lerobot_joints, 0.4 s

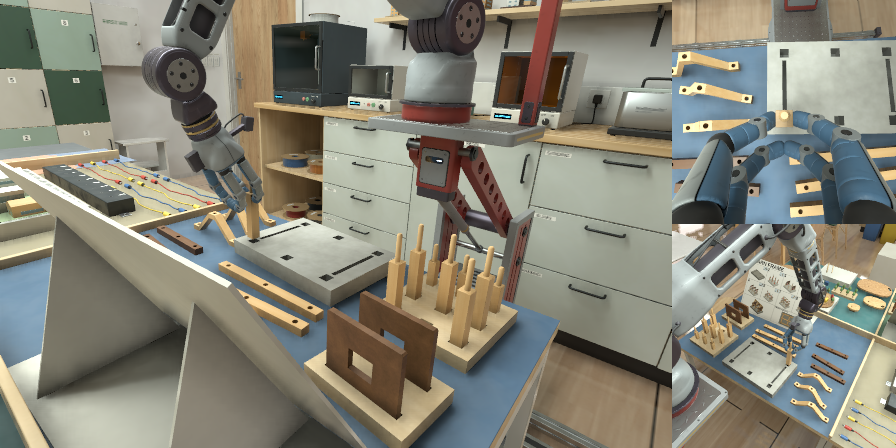R joints 14 56 96 -7 53 -97, 677 -139 122, -44 1 -90, 2 100 0, 12, tips 18 -13 146, 18 15 146, -18 5 143, -18 -5 143. Torso joints 520. Base. Camera 1093 470 356, -70 -62 -36, -67 74 3
{"j1.pos": 14.0, "j2.pos": 56.3, "j3.pos": 95.9, "j4.pos": -7.0, "j5.pos": 53.3, "j6.pos": -97.4, "grip.pos": 10, "thumb_x.pos": 18.4, "thumb_y.pos": -13.2, "thumb_z.pos": 145.9, "index_x.pos": 18.4, "index_y.pos": 14.8, "index_z.pos": 145.8, "middle_x.pos": -18.4, "middle_y.pos": 5.4, "middle_z.pos": 142.5, "ring_x.pos": -18.4, "ring_y.pos": -5.4, "ring_z.pos": 142.5, "t1.pos": 519.7, "forward.pos": 0.0, "left.pos": 0.0, "turn_left.pos": 0.0}

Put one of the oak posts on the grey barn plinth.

{"j1.pos": 14.0, "j2.pos": 56.8, "j3.pos": 95.8, "j4.pos": -7.0, "j5.pos": 53.0, "j6.pos": -97.3, "grip.pos": 0, "thumb_x.pos": 18.4, "thumb_y.pos": 2.8, "thumb_z.pos": 137.9, "index_x.pos": 18.4, "index_y.pos": -9.3, "index_z.pos": 134.8, "middle_x.pos": -18.4, "middle_y.pos": -7.7, "middle_z.pos": 135.4, "ring_x.pos": -18.4, "ring_y.pos": 7.7, "ring_z.pos": 135.4, "t1.pos": 519.7, "forward.pos": 0.0, "left.pos": 0.0, "turn_left.pos": 0.0}
